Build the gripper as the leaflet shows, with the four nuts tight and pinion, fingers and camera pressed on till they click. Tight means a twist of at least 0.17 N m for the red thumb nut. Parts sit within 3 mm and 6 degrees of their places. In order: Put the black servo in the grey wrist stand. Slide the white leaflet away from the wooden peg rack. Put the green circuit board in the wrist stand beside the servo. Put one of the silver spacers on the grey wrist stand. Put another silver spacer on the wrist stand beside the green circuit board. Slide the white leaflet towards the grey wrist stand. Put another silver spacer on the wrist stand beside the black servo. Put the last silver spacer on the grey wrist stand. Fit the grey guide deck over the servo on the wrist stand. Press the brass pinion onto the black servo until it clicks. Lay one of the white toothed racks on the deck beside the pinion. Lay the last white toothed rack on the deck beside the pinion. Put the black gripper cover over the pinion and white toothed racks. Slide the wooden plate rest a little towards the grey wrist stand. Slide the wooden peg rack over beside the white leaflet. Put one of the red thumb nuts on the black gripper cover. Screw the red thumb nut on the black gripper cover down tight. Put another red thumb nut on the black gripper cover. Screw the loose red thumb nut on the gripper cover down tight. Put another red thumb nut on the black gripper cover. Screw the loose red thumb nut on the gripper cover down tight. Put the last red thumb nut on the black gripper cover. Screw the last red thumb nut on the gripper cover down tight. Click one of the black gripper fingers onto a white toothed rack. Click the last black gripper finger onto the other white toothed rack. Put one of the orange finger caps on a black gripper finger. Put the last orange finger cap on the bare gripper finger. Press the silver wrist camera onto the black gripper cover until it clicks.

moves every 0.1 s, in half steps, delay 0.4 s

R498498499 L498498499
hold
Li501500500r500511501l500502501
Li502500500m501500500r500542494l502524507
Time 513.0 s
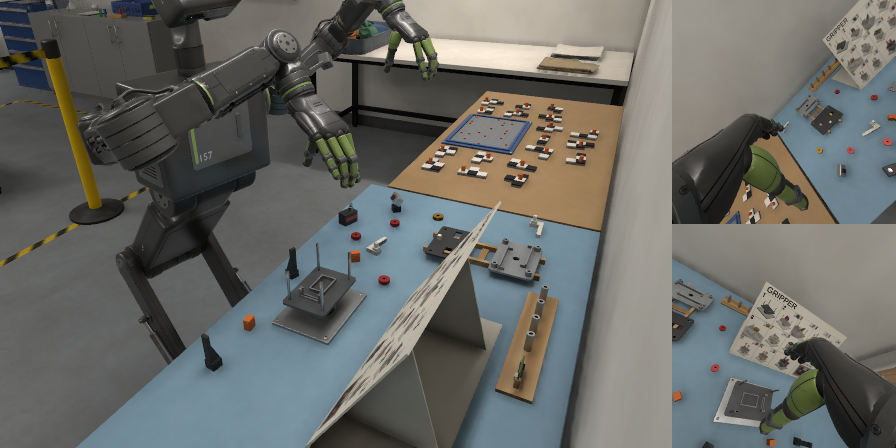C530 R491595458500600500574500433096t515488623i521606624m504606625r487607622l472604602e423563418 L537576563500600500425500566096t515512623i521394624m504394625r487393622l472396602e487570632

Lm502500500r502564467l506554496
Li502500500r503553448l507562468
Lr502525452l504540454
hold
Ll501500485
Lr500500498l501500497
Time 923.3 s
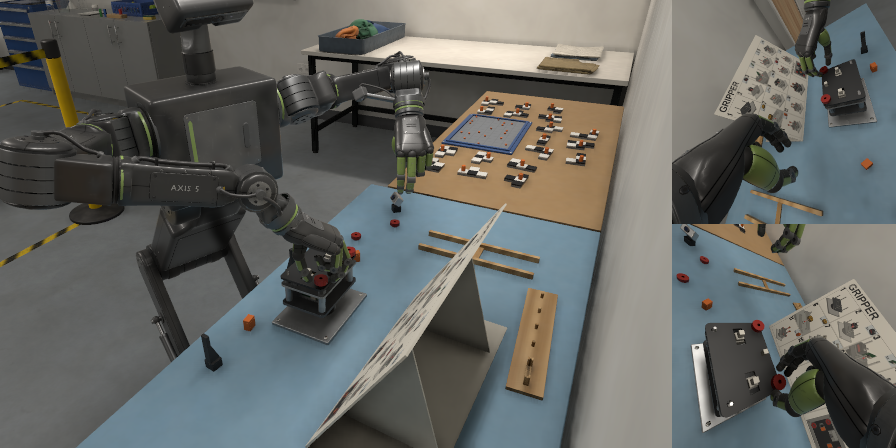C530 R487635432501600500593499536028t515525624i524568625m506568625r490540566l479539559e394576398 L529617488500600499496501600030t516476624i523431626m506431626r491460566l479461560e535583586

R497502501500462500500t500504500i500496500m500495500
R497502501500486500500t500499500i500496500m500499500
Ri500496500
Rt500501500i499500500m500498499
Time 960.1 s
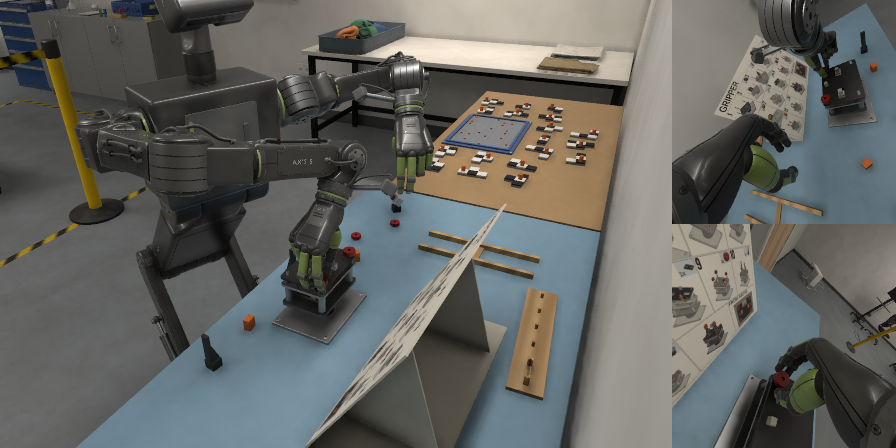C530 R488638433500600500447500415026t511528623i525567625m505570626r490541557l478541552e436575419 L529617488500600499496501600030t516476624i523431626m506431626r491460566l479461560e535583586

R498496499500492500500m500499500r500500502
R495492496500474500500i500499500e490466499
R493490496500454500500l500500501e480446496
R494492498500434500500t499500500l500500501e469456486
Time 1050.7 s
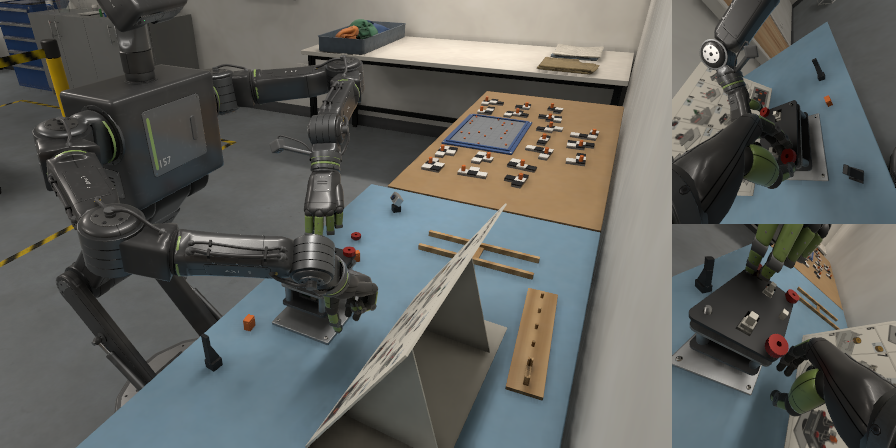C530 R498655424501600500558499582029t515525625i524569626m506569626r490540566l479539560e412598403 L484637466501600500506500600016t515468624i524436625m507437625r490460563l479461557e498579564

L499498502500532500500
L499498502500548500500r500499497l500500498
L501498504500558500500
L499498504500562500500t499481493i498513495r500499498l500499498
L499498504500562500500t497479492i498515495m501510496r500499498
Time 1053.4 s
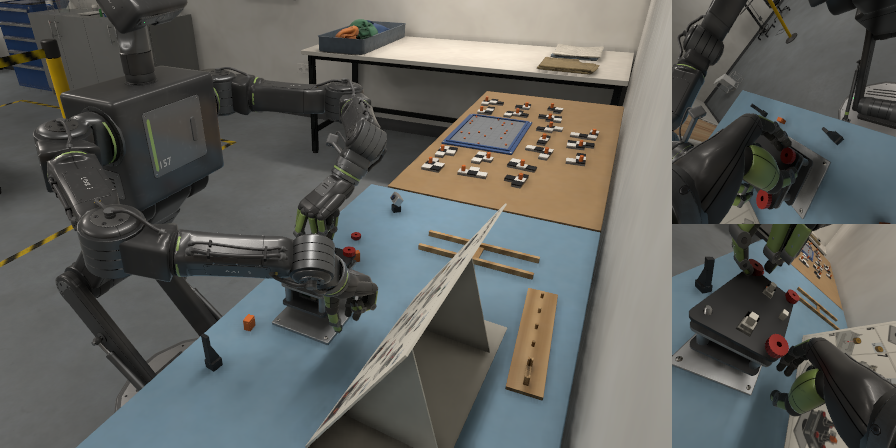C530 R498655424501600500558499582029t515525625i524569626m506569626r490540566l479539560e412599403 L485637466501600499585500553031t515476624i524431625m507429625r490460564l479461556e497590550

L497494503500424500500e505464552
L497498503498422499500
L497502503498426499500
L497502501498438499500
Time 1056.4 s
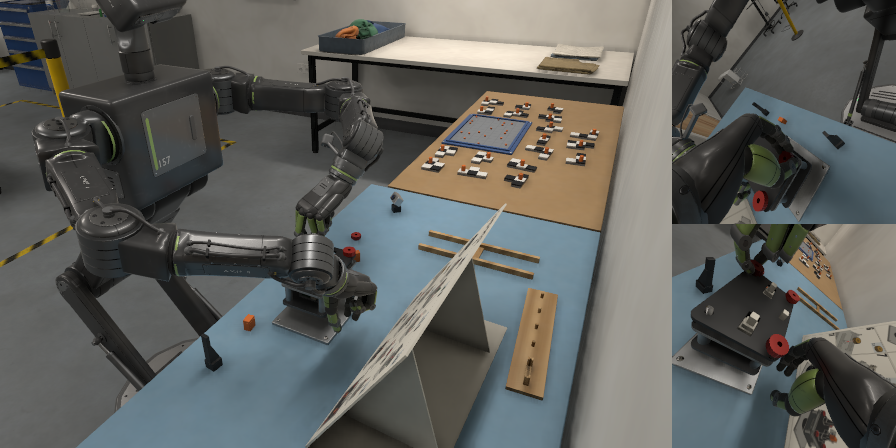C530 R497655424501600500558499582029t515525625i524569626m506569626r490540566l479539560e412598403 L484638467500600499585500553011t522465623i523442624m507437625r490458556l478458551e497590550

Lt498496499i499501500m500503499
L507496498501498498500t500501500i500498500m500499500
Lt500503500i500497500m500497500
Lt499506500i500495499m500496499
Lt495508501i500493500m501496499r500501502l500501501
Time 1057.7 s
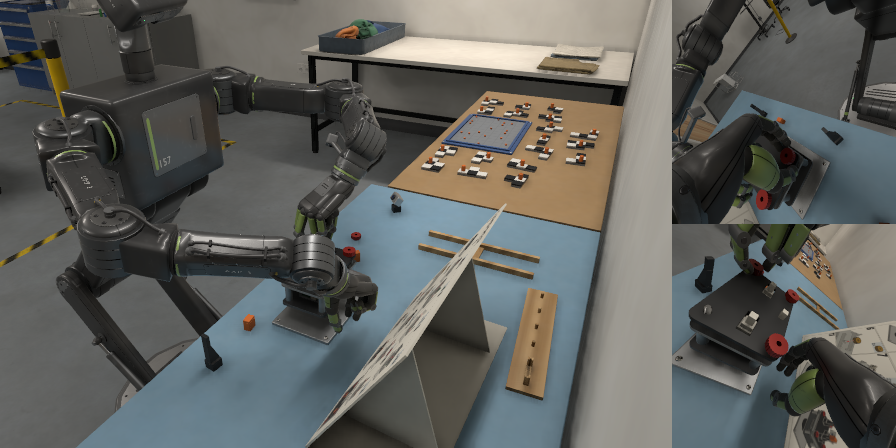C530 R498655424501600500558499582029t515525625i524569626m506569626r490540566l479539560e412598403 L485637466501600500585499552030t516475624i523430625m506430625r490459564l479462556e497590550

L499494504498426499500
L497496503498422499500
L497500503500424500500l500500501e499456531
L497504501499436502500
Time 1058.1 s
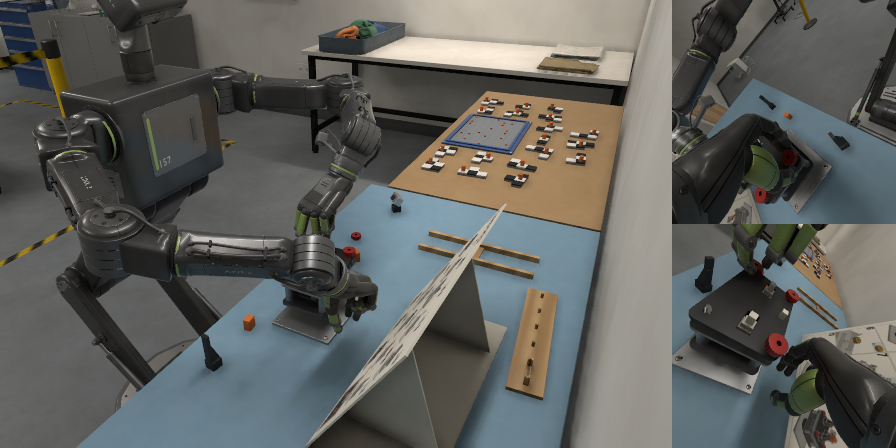C530 R498655424501600500558499582029t515525625i524569626m506569626r490540566l479539560e412598403 L485636466501600500566499575029t515475624i524431625m506431625r490460566l479462558e498586556

L497504501497452501500t500496500i500503500m500504500
L497504501500474500500
Li500503500m500504500
L497500501500498500500t500497500i500504500m500504500
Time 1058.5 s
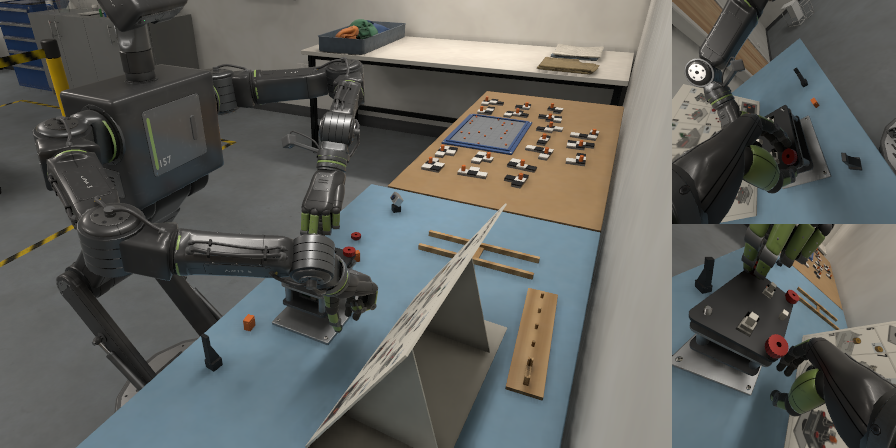C530 R498655424501600500558499582029t515525625i524569626m506569626r490540566l479539560e412598403 L485637466501600500518500598029t515475624i524431625m506431625r490460566l478461559e498578564

Lt500497500m500504500
Lt500497500i500504500m500499500
Lt500497499i499501500m500502499
Lt501487496i499505498m500507497r500500498l501499498
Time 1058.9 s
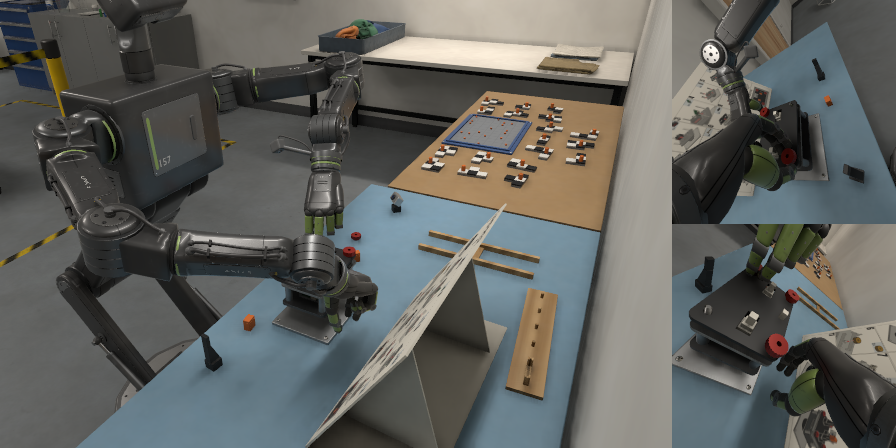C530 R498655424501600500558499582029t515525625i524569626m506569626r490540566l479539560e412598403 L485637466501600500506500600021t515471624i524434625m506436625r490460566l478461560e498577564

Lt502479492i498510496m499512495r500500497
Lt502481494i499510497m499511496l501499497
Lt503481494i499510497m499511496r500500497l501500497
Lt503479493i498511497m500511496r500500497
L497498501500502500500l500500498
L497498501500514500500t503478492m500512495r500500497l500500498
L499498502500530500500l500500498
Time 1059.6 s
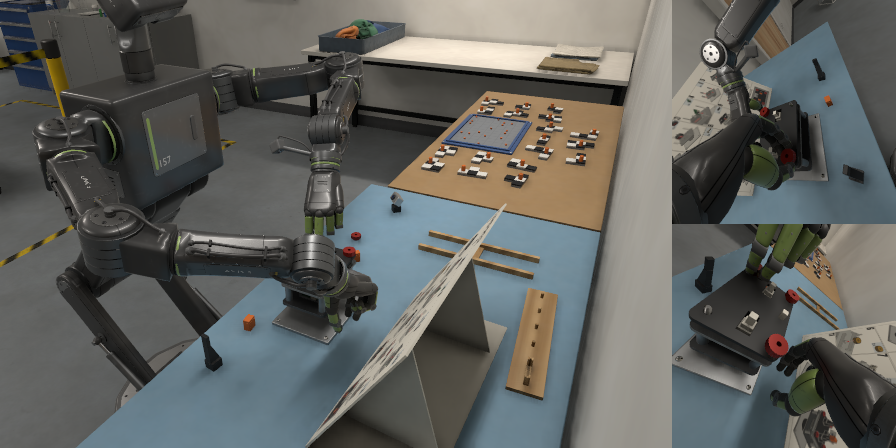C530 R498655424501600500558499582029t515525625i524569626m506569626r490540566l479539560e412598403 L484638466501600500506500600016t515468623i524436625m506437625r490460563l479460557e498577564

L499498504500544500500
L499498504500556500500t501478492i499512496r500499497l500499498
L499498504500562500500e501530471
L499498504500562500500
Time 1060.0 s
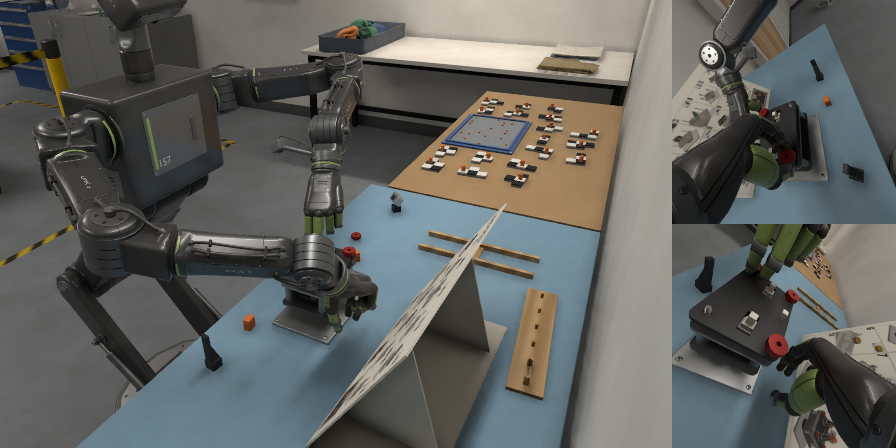C530 R498655424501600500558499582029t515525625i524569626m506569626r490540566l479539560e412598403 L485637466501600500514500599016t515468624i523436625m506438625r490460560l479460554e498579564

L497498503500562500500t495480492i498514495m500509496r500499499l500499499
L497498503500560500500t492480492
L497498503500552500500t489481492r500499499l500499499
L494496505502540501500
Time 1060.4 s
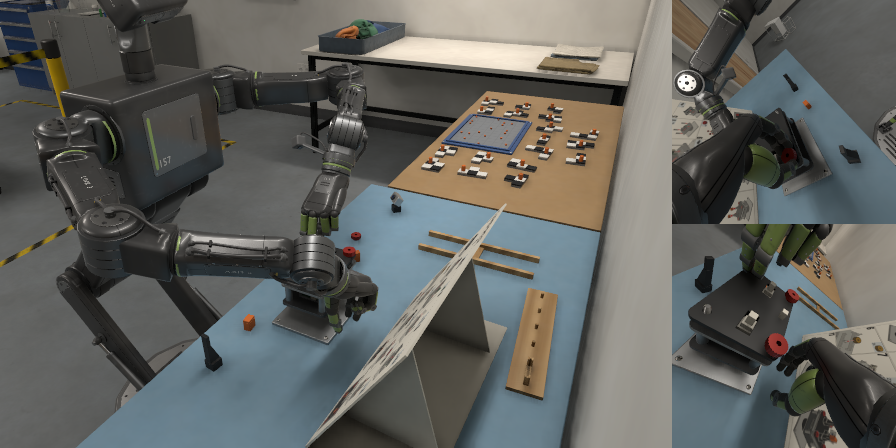C530 R498656424501600500558499582029t515525625i524569626m506569626r490540566l479539560e412598403 L485638466501600499552500585015t521467624i524435625m505439624r490459557l478459552e498585559

L494496506503522499500
Lt501481493i497519494m501506497r499499499
Lt506483494m501505498
L494496511500502500500t509485495i497519494
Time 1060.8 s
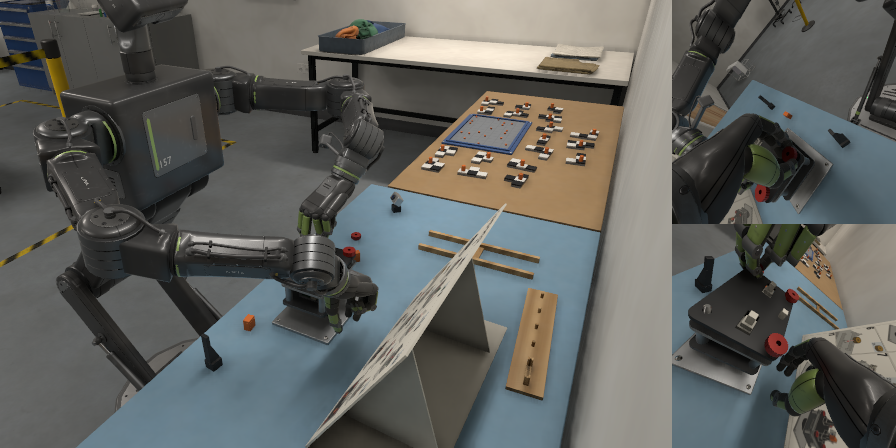C530 R498656424501600500558499582029t515525625i524569626m506569626r490540566l479539560e412598403 L486638465500600498581501558013t517466623i525433625m505442624r490458556l478458551e497589550

Lt510484495r500499500
hold
Lt508486496i497515496m500503499
Lt502495499i499505499m500501500
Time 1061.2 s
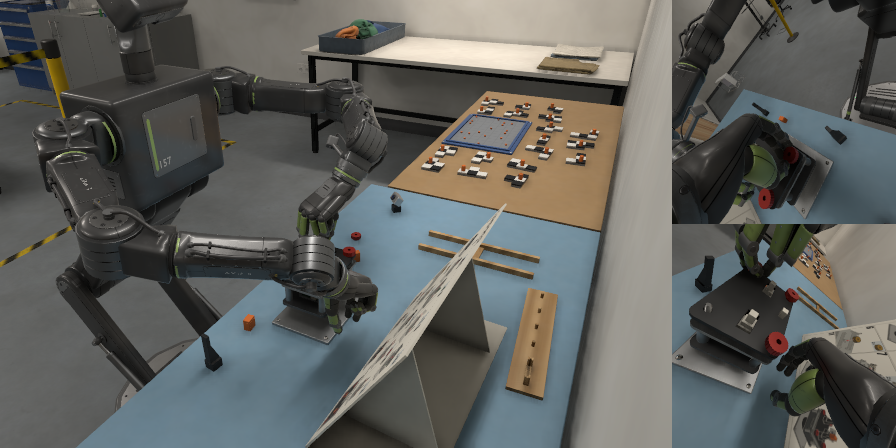C530 R498655424501600501558499582029t515525625i524569626m506569626r490540566l479539560e412598403 L486638465501600499585500553007t508462621i525435625m506445623r490458556l478458551e497589549

Lt500501500i500499500m500499500r500501500
Lt500503500i500497500m500496500
Lt500505500i500495500m500494500
Lt504509501i499494499m501487501r500501502l500502504
Lt505509501m501485501r500502506l500501503
L496496507503500499500t506506502i499500500m502487501r500500505l501502506
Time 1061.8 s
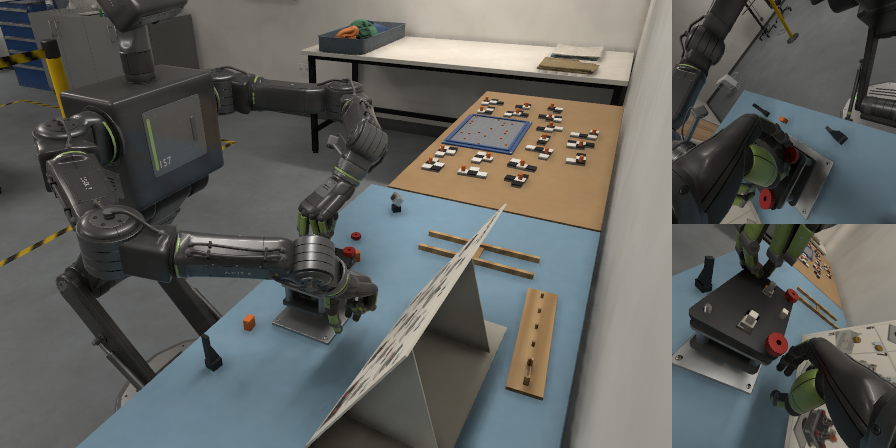C530 R498655424501600501558499582029t515525625i524569626m506569626r490540566l479539560e412598403 L485638465501600498585501553010t508464622i525434626m505445624r490457556l478458551e497589550

Lt504503501i500503500m501495501r500501503
Li500503500m500501501r500500502l500500503
L502498501500498500500m500504500r500500502l500500502e500494500
L497494501500482500500r500500502l500500502e503486518
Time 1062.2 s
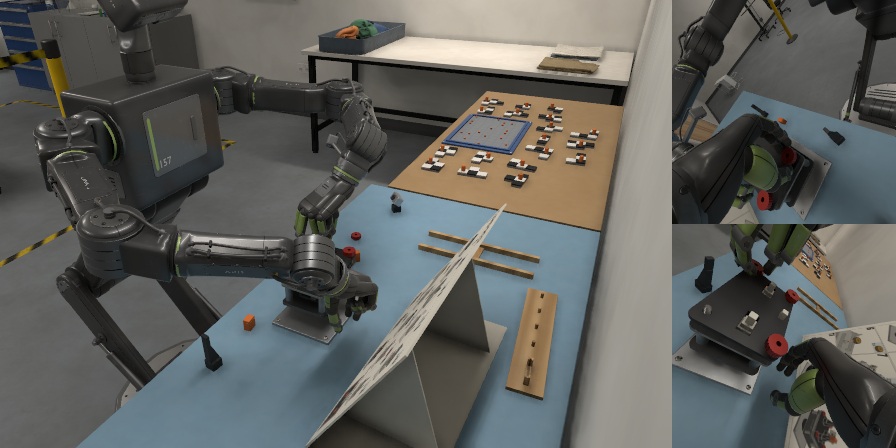C530 R498655425501600500558499582029t515525625i524569626m506569626r490540566l479539560e412598403 L485637466500600499585500553028t512473623i524428625m506431624r490459560l478460554e497589550

L493492502500460500500r500500502
L495492503500440500500r500500502
L497492503498426499500r500500502l501500501
L497496503498422499500
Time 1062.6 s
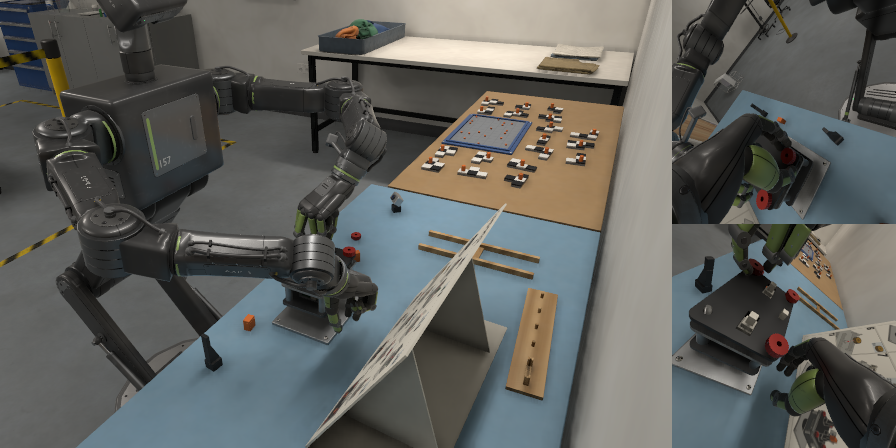C530 R498656424501600501558499582029t515525625i524569626m506569626r490540566l479539560e412598403 L485637466501600500584500555029t515475624i524431625m507430625r490459563l478460558e497588551

L497500503498424499500e498454533
L497504501500436500500
L497504501499450502500t500497500i500504500m500504500
L497504501499470502500
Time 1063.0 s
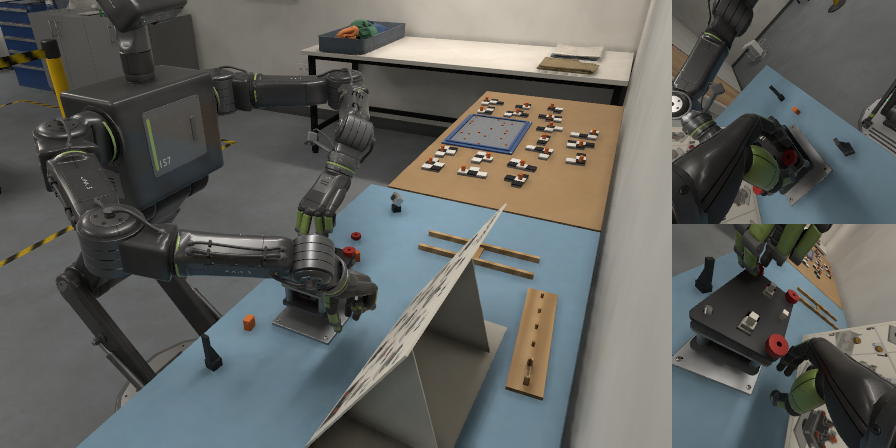C530 R498655424501600500558499582029t515525625i524569626m506569626r490540566l479539560e412598403 L485636466501600500549500587028t515475624i524431625m507431625r490459565l479461559e498582561

Lt500496500i500504500m500504500
L497500501t500497500i500505500m500505500
Lt500497500m500502500
Lt500499500i500505500m500499500
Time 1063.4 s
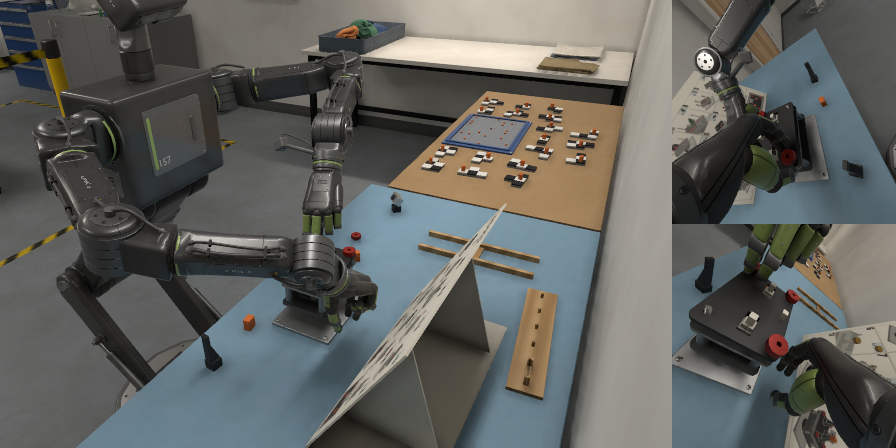C530 R498655424501600500558499582029t515525625i524569626m506569626r490540566l479539560e412598403 L484637466501600500508500600025t515473624i524433625m507433625r490459565l479461560e497575564

Lt501493498i499503499m499504498l500500499
Lt502484495i498507497m499509496r500500497l500500497
Lt502482494i498508497m499510496
Li498509497r500500497
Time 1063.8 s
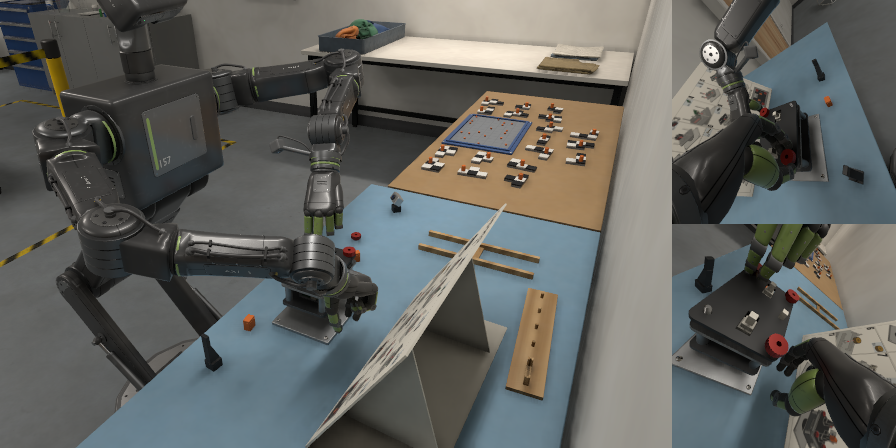C530 R498655424501600500558499582029t515525625i524569626m506569626r490540566l479539560e412598403 L484637466501600500506500600019t515471624i524437626m507435625r490459565l479461559e497575564

Lm500509497r500500497l501499498
L499498502500512500500l501499498
L499498502500528500500r500500497l501499498e502512501
L501498504500544500500t502484495r500500497l500500498
L501498504500554500500t501483495i499510497m500509497l500500498
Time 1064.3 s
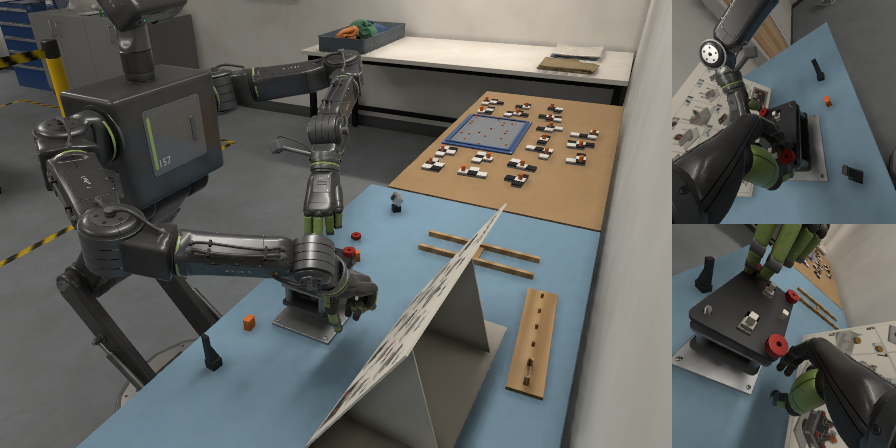C530 R498655424501600500558499582029t515525625i524569626m506569626r490540566l479539560e412598403 L484638466501600500506500600017t514469623i524437625m506437625r490459562l479460556e497575564

L501498504500560500500t499481493i499512496m500510496r500499497l500500498
L499498504500562500500t497479492i498514495m500511495l500499498
L497498503500564500500t495478492i498516495e497526455
L497498503500562500500m500510496r499499499l500499499
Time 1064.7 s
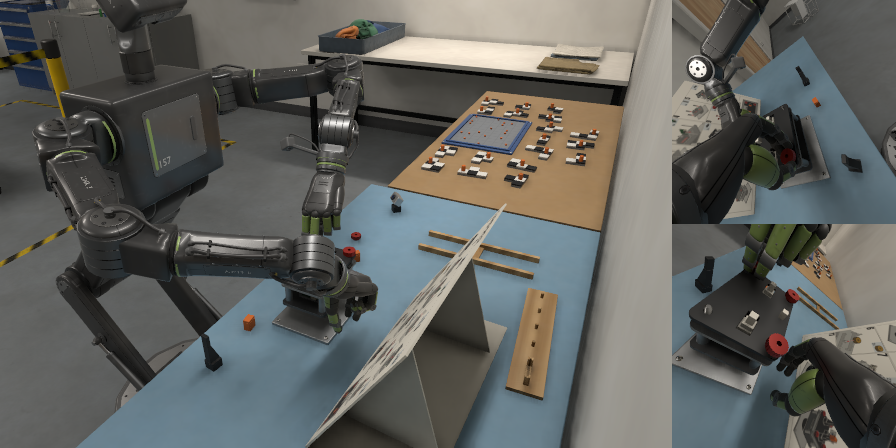C530 R498655424501600500558499582029t515525625i524569626m506569626r490540566l479539560e412598403 L485638466501600500536500593016t518468623i523436625m506438625r490459559l479460554e498580562

L499498504501552498500t492478492
L503498503501540498500t491478491i497512495m500512495r499499499
L504498501500524500500t489479491i497511496r500499499l500500499
hold
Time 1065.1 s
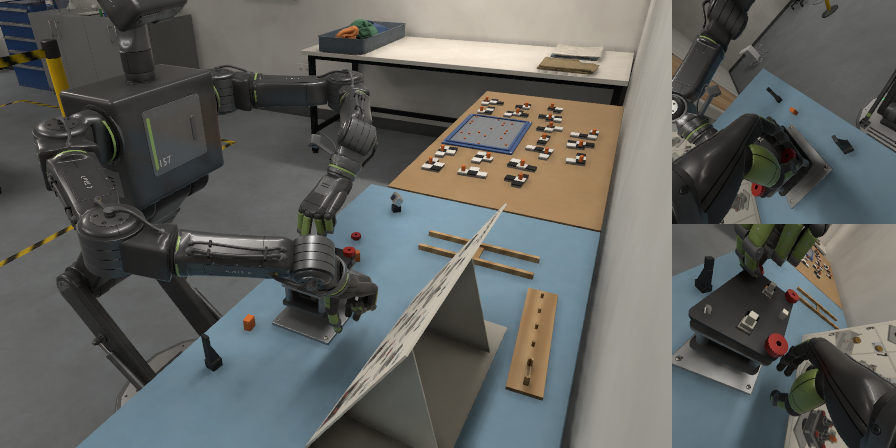C530 R498655424501600500558499582029t515525625i524569626m506569626r490540566l479539560e412598403 L484638466500600499574500568014t522467623i524438625m506438625r490458557l478459552e498586554

hold
Lt488481492i499509497m499514494
hold
Lt487481492
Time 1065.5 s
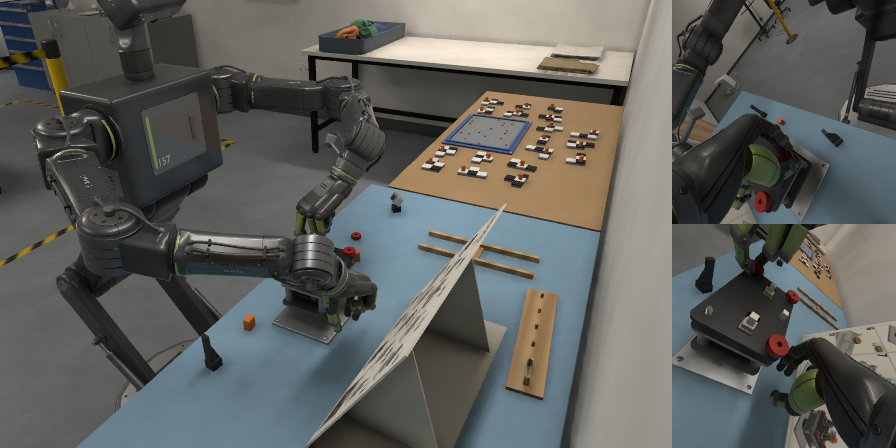C530 R498655424501600500558499582029t515525625i524569626m506569626r490540566l479539560e412598403 L484638467500600499585500552012t522465623i523440624m507436625r490457556l478458551e497588550

hold
hold
hold
hold
Re504482499 Lt491479491i498508497
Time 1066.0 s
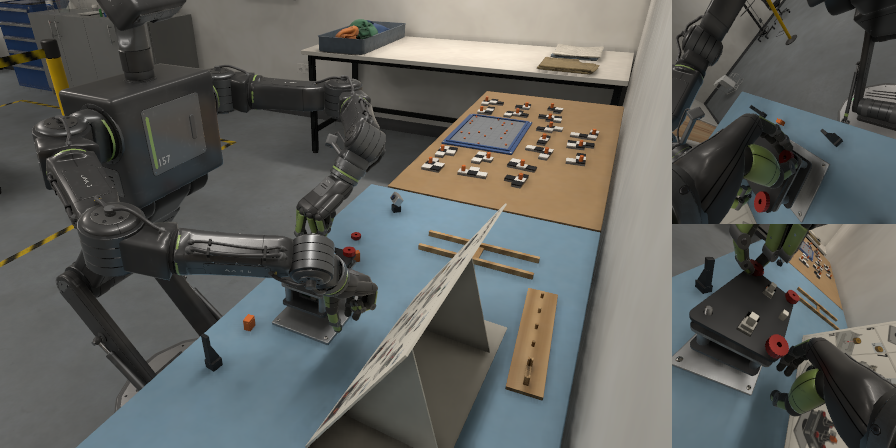C530 R498655424501600500558499582029t515525625i524569626m506569626r490540566l479539560e412598403 L484638467500600499585500552014t518467623i524439625m506436625r490457556l478458551e497588550

Re506468500
Re510468501
Re510470503
Re507470504
hold
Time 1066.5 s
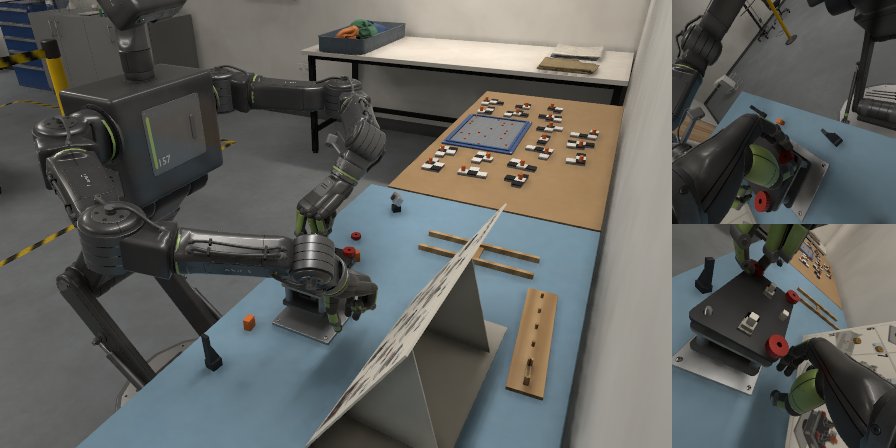C530 R498655424501600500558499582029t515525625i524569626m506569626r490540566l479539560e413595403 L484638467500600500585500552015t516467624i524439625m506436625r490457556l478458551e497588550

R498500499
hold
hold
Lt495483494i499507498m500513495
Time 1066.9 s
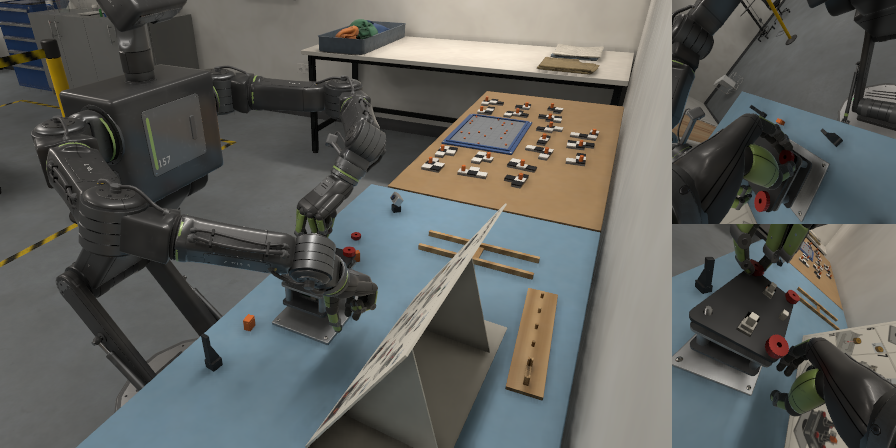C530 R498655425501600500558499582029t515525625i524569626m506569626r490540566l479539560e414588404 L484638467500600500585500552015t515467624i524439625m506435626r490457556l478458551e497588550

Lt497493498i500503499m500505498
Lt500501500i500499500m500499500
L503498499t500503500i500497500m500497500
Lt499505500i499496500m500495500
hold
Li499498500m500498500
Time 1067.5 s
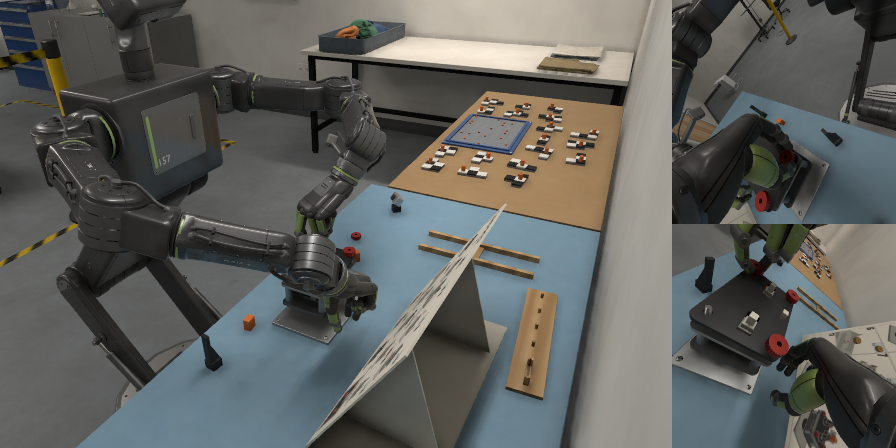C530 R498655424501600500558499582029t515525625i524569626m506569626r490540566l479539560e414589404 L485638467500600499585500552017t516468624i524438625m507435626r490457556l478458551e497588550

hold
Rt500497500i500503500m500503500 L497496501
L499484502
L499466502t500501500i500499500r500501502l500501501
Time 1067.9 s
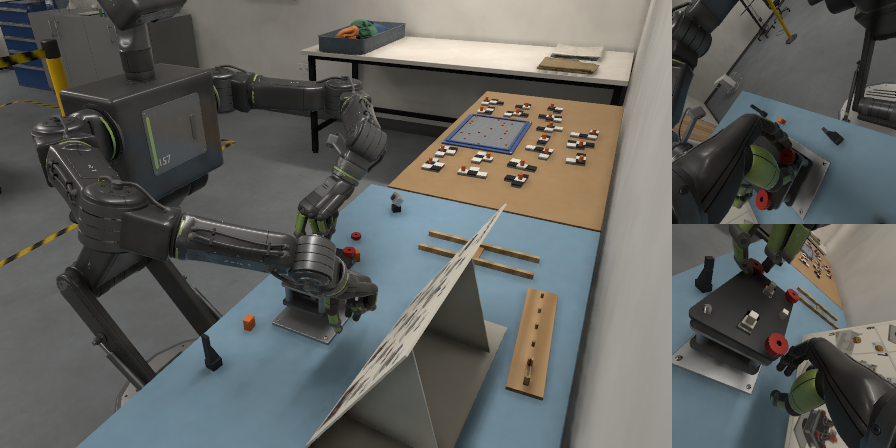C530 R498655424501600500558499582029t515525625i524569626m506569626r490540566l479539560e414589403 L485638466500600499585500552026t515473624i524433625m507430626r490457556l478458551e497588550

L509454505500496500500t500502500r500501504l500501504
L523450507501490498500r500503504l501502506e500470506
Re507498504 L549458509500478500500i500499500r500501506l500500504e501474511
L574470513500468500500r500501503l500500502e502488521
L591484516500462500500r500500502l500500502e503492518
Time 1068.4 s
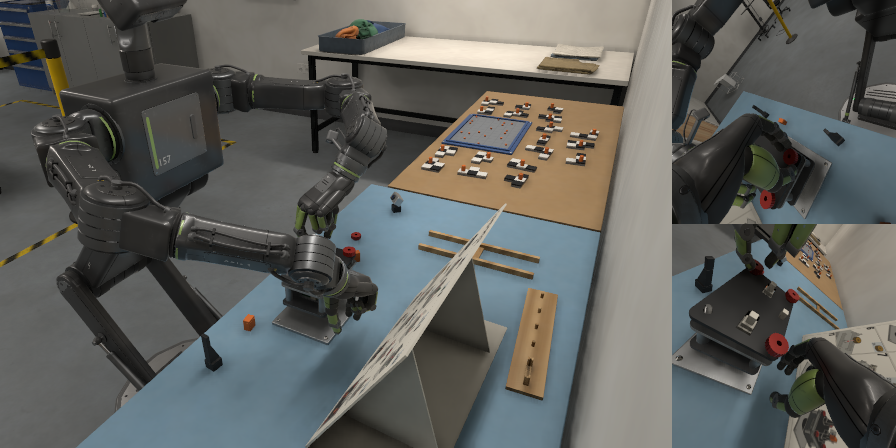C530 R498655424501600500558499582035t515522625i524572626m506572626r490540566l479539560e414589403 L485633466500600499585500553027t515473624i523432625m507430626r490458557l478459551e497585550

L601494517500460500500r500500502
L600506517500462500500
L593508517499462497500r500500502l501500502
L579510514501466498500r500500502
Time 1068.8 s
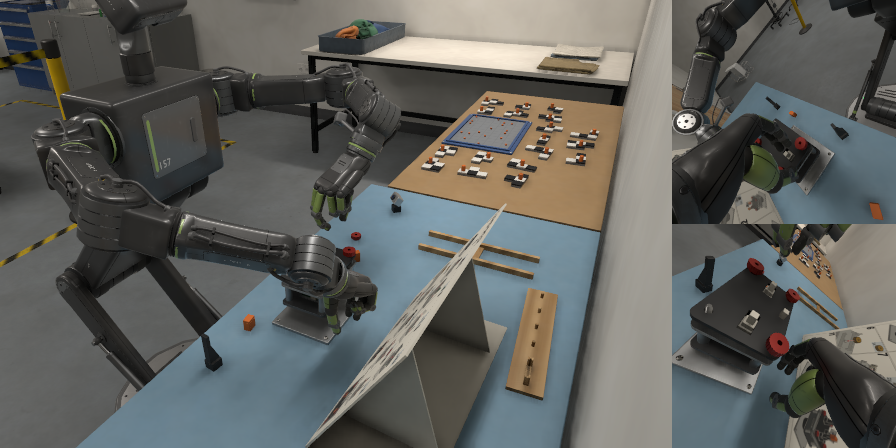C530 R498655424501600500558499582035t515522625i524572626m506572626r490540566l479539560e414587404 L498625468501600499574500568029t515475624i523431625m507430626r490460562l478460556e498581554

L565510512500472500500r500500502
L548510507498482499500l500501501
L536508505499488497500
L525506506501494498500
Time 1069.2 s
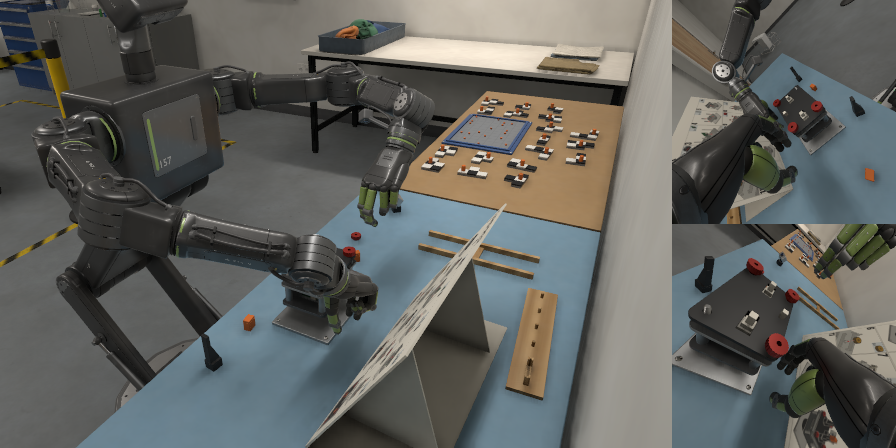C530 R498655424501600500558499582035t515522625i524572626m506572626r490540566l479539560e414588404 L520627472501600500551500586029t515475624i523431625m507430626r490460564l478460558e498583556

L517504505
L508502502500498500500
L504500501
hold
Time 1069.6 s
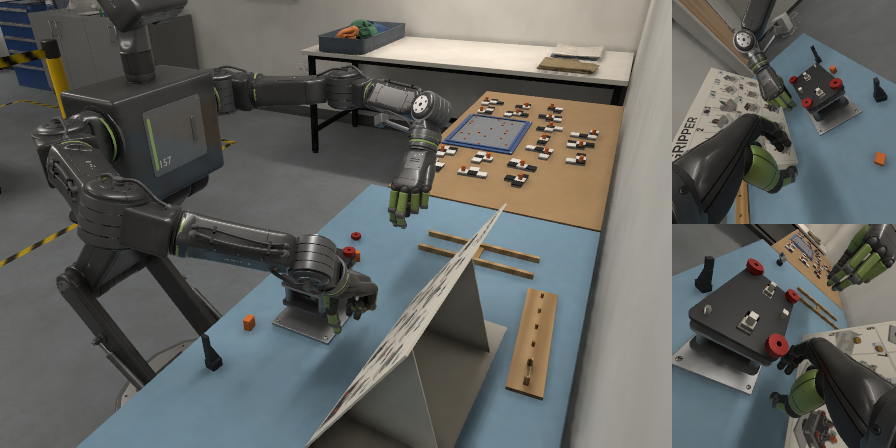C530 R498655424501600500558499582035t515522625i524572626m506572626r490540566l479539560e414588404 L531629474501600499539500592029t515475624i523431625m507430626r490460566l478461560e498584554

R497496501
R499486510
R500470521
R501452536500502500500
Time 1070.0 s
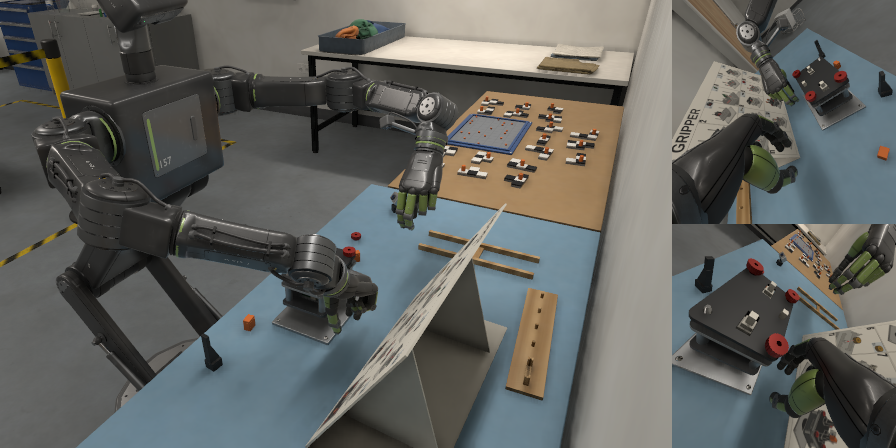C530 R498655424501600500558499582035t515522625i524572626m506572626r490540566l479539560e414588404 L533630474500600500538500593029t515475624i523431625m507430626r490460566l478461560e498585553

R501438549
R504428562500504500500
R503422570500508500500e508444513
R504422575500508500500e510436520
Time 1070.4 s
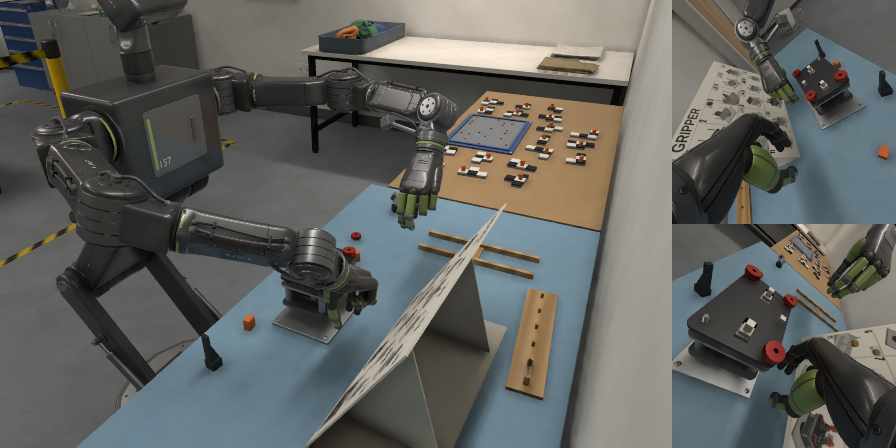C530 R498651427501600500558499582035t515522625i524572626m506572626r490540566l479539560e414584403 L533630474501600500538500592029t515475624i523431625m507430626r490460566l478461560e498585553

R504426579500508500500
R505432583500508500500
R504438587500508500500
R505446592500508500500e524450543
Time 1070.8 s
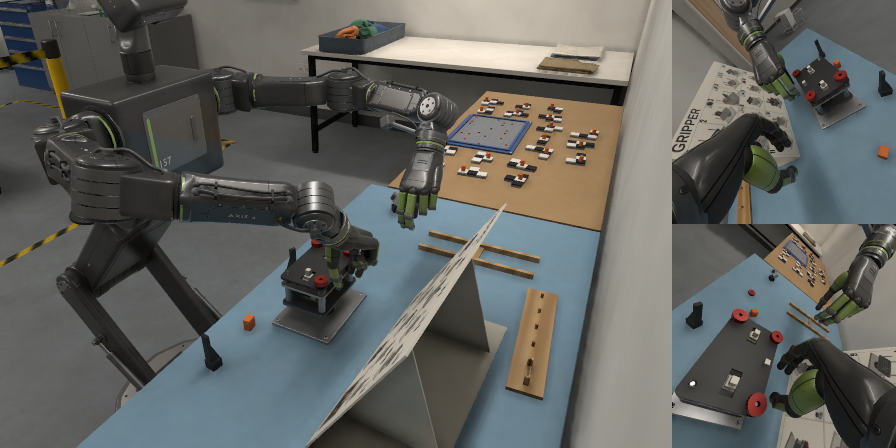C530 R499635441501600500561499579035t515522625i524572626m506572626r490540566l479539560e414571406 L533630474501600500538500593029t515475624i523431625m507430626r490460566l478461560e498584553

R507458597500508500500e528454551
R506474600500508500500e533462556
R505494604500508500500e535470561
R506514602500508500500e538480565
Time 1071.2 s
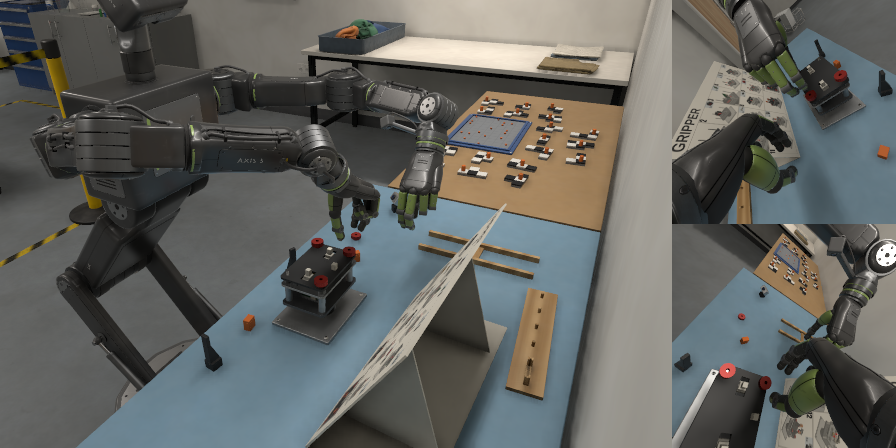C530 R500621460501600500566500575035t515522625i524572626m506572626r490540566l479539560e418560413 L533630474501600500538500593029t515475624i523431625m507430626r490460566l478461560e498584553

R505532596500508500500e540490567
R506550588501508498500e540508561
R504562581501508498500e541524555
R502572574501508498500e541538549
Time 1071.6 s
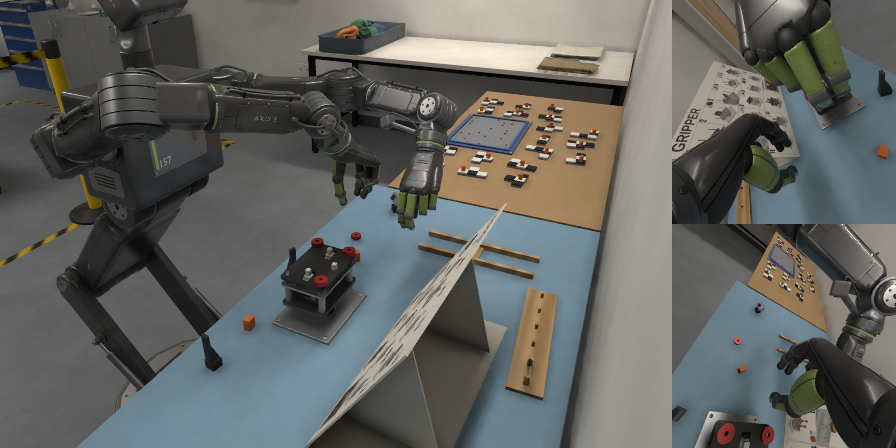C530 R502618482500600500571500571035t515522625i524572626m506572626r490540566l479539560e425552427 L533630475501600500538500593029t515475624i523431625m507430626r490460566l478461560e498584553

R502578566501508498500e541548544
R501578557501508498500e537558537
R501570549501506498500e531564529
R500558540503504499500e523560520
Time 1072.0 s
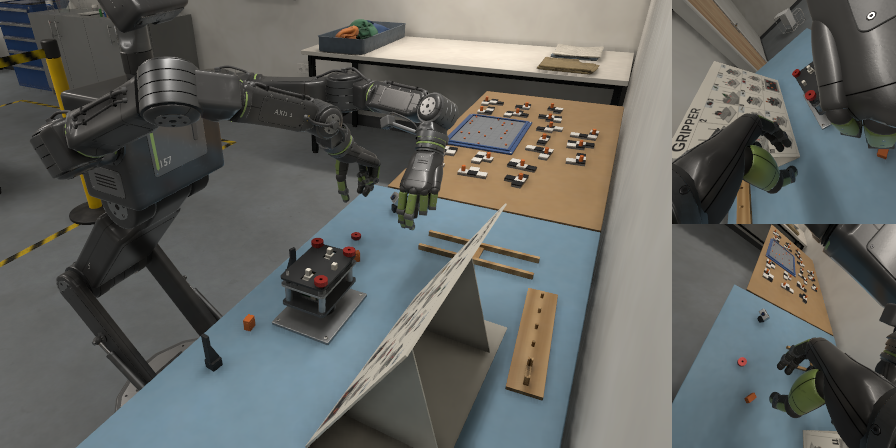C530 R504630502500600500575500566035t515522625i524572626m506572626r490540566l479539560e434556440 L533630475501600500538500593029t515475624i523431625m507430626r490460566l478461560e498584553

R499546529500504500500e518554516
R498536520e512550508
R498528514e508544502
R498518508501500498500e504532499
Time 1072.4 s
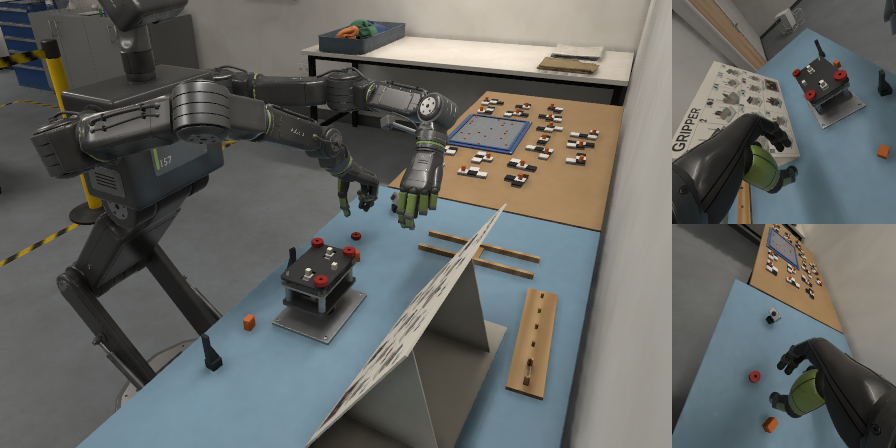C530 R505647514500600500578500563035t515522625i524572626m506572626r490540566l479539560e441568447 L533630475501600500538500593029t515475624i523431625m507430626r490460566l478461560e498584553

R496510505e503522499
R496508505e503524499
R499506504e501520498
R497502501e502514501
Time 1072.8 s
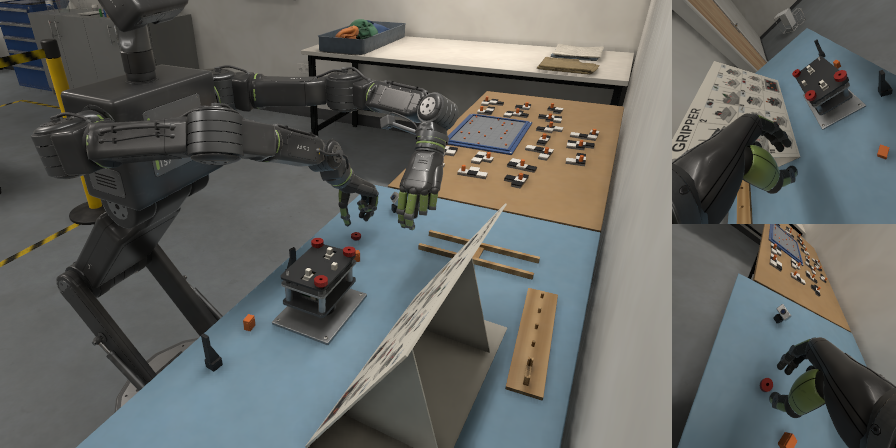C530 R505655518500600500579500562035t515522625i524572626m506572626r490540566l479539560e443577448 L533630475501600500538500593029t515475624i523431625m507430626r490460566l478461560e498584553

hold
hold
hold
R498498499
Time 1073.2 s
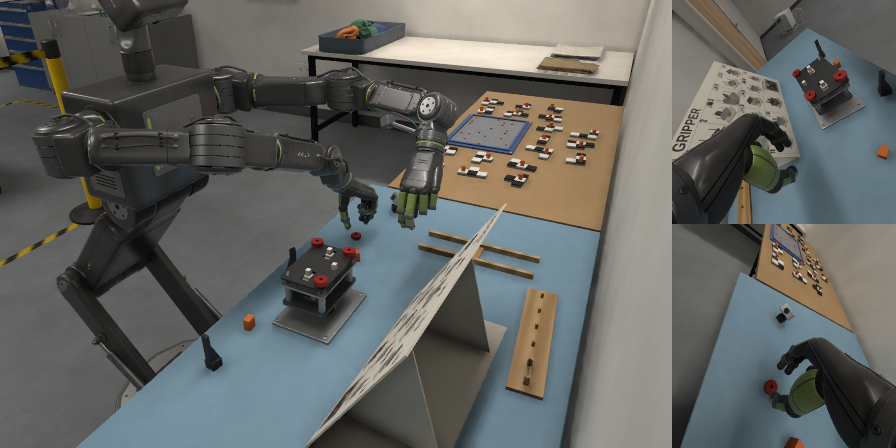C530 R505657519500600500579500562035t515522625i524572626m506572626r490540566l479539560e443581448 L533630475501600499538500593029t515475624i523431625m507430626r490460566l478461560e498585553

L496498499
L494498498
hold
hold
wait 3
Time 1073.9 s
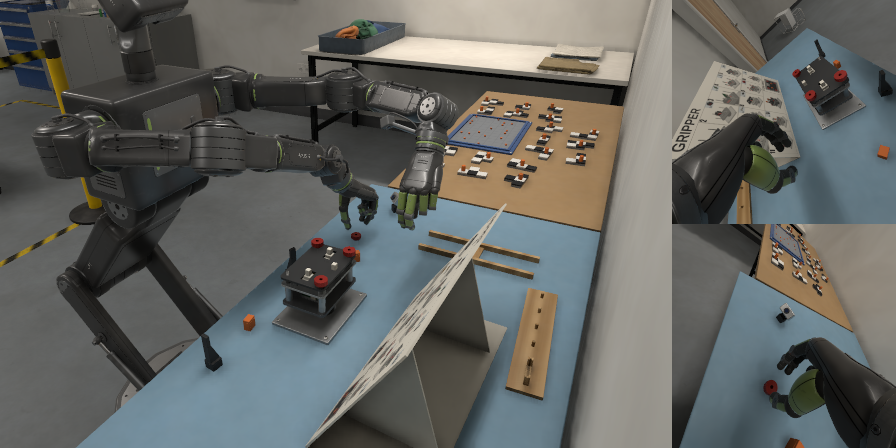C530 R505657519500600500579500562035t515522625i524572626m506572626r490540566l479539560e443581448 L533630474501600500538500593029t515475624i523431625m507430626r490460566l478461560e498585553

R495504494
R496512492e497522489
R495522494e498542487
R497528497e498548493 Le499504496
R498530499e497550495 Le499492497
R498528499e498546499
R496516499e498530499
